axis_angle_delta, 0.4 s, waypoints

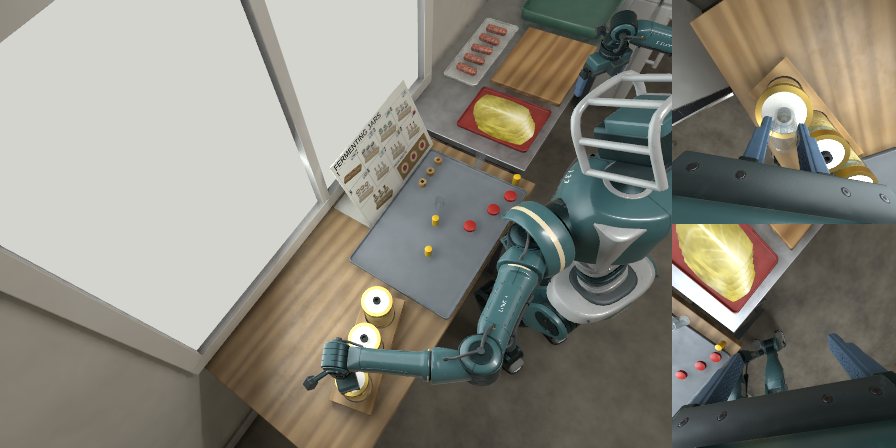R 379 -335 285, 0 0 -100, -17 -99 0, 110. L 57 746 200, 0 0 -100, 97 -25 0, 32. Base. Camera -214 710 1400, 49 -11 -87, -49 -86 -16

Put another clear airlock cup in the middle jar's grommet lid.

right position: 0.0 0.0 0.0
left position: 0.0 0.0 -0.1; rotation: -0.59 0.79 -0.12 0.1; gripper: 4.8
